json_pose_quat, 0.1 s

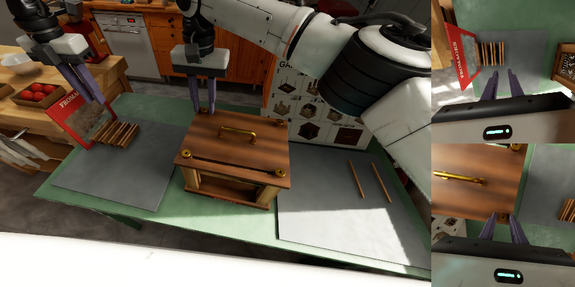R 522 80 215, 0 0 -100, 12 99 0, 36. L 507 411 237, 0 0 -100, -1 -100 0, 27. Base. Head 6 53. Camera 144 7 539, 60 6 -80, 10 -99 0
{"right": {"position": [0.522, 0.080, 0.215], "rotation": [0.001, -0.058, -0.998, 0.002], "gripper": 0.036}, "left": {"position": [0.507, 0.411, 0.237], "rotation": [0.002, 1.000, -0.004, 0.002], "gripper": 0.027}, "base": [0.000, 0.000, 0.000], "head": [0.100, 0.919]}

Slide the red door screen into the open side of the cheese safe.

{"right": {"position": [0.522, 0.079, 0.234]}, "left": {"position": [0.506, 0.411, 0.237]}, "head": [0.099, 0.919]}
